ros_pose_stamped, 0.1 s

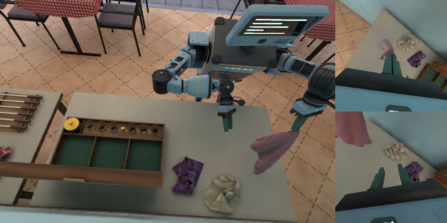R 527 -81 231, 75 21 -63, 58 -67 46, 37. L 597 114 418, 39 3 -92, 36 -93 12, 2. Base. Camera 918 -418 1022, -50 3 -86, -5 100 6
right_pose: {position: {x: 0.5270, y: -0.0810, z: 0.2311}, orientation: {x: 0.810, y: 0.397, z: 0.425, w: 0.078}}
right_gripper: {position: 0.0371}
left_pose: {position: {x: 0.5968, y: 0.1136, z: 0.4180}, orientation: {x: 0.961, y: 0.191, z: 0.196, w: 0.022}}
left_gripper: {position: 0.0016}
base: {forward: 0.0000, left: 0.0000, turn_left: 0.000}

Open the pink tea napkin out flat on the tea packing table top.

right_pose: {position: {x: 0.5231, y: -0.0751, z: 0.2238}, orientation: {x: 0.813, y: 0.378, z: 0.439, w: 0.063}}
left_pose: {position: {x: 0.5969, y: 0.1137, z: 0.4182}, orientation: {x: 0.946, y: 0.258, z: 0.193, w: 0.030}}
left_gripper: {position: 0.0004}
